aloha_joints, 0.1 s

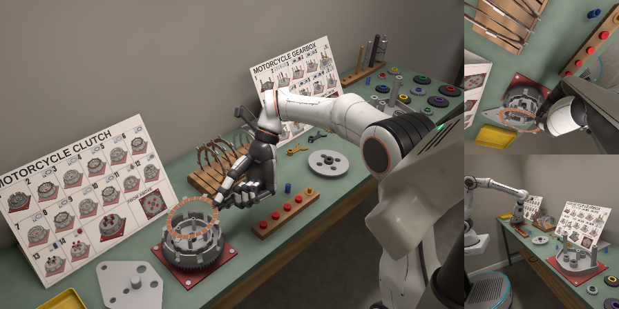R joints -5 17 98 -1 107 37, 497 234 991, -38 89 -26, -10 -32 -94, 0, tips 21 59 176, 23 76 178, 9 64 89, -14 60 80, -31 59 72. Torso joints 415. Base. Camera -196 434 1727, 74 -25 -63, -33 -95 -1
[-0.079, 0.299, 1.709, -0.020, 1.864, 0.643, 0.00, 0.021, 0.059, 0.176, 0.023, 0.076, 0.178, 0.009, 0.064, 0.089, -0.014, 0.060, 0.080, -0.031, 0.059, 0.072, 0.415, 0.000, 0.000, 0.000]

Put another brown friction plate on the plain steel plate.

[-0.051, 0.330, 1.764, 0.060, 1.847, 0.572, 0.00, 0.026, 0.088, 0.163, 0.029, 0.047, 0.164, 0.009, 0.064, 0.089, -0.014, 0.061, 0.079, -0.030, 0.059, 0.072, 0.415, 0.000, 0.000, 0.000]
